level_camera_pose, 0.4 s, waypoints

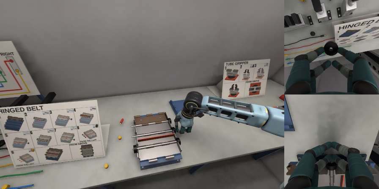R 218 526 306, 1 100 0, 16 0 -99, 0, tips 19 -5 130, 19 6 131, -19 6 131, -19 -5 131. L -634 281 209, 0 100 1, 100 0 -7, 30, tips 18 21 131, 19 -25 132, -19 -8 127, -19 9 127. Base. Camera 590, 0 66 75, 100 0 0
R555632327501600500516500401000t500500500i500500500m500500500r500500500 L341570302500600501600500493030t500500500i500500500m500500500r500500500 B500500500

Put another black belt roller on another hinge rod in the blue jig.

Rt500507497i500488494m500488494r500512494 L374562315500600500592500462015t500491498i500517495r500499501
